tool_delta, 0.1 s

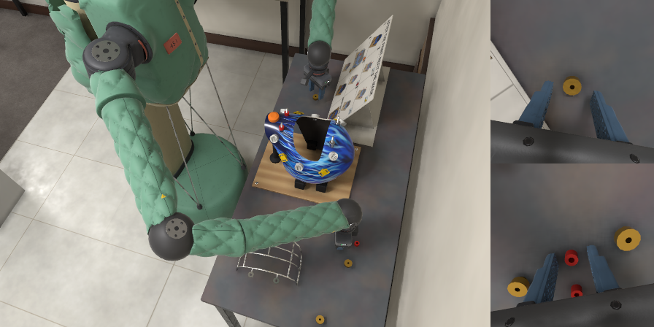R 185 1309 498, 1 100 0, 9 0 100, 38. L 163 1282 1120, 0 100 0, -57 0 82, 48. Base. Camera 2044, -8 85 53, 100 10 0

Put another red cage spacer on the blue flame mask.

R499500501500500500462 L500500500
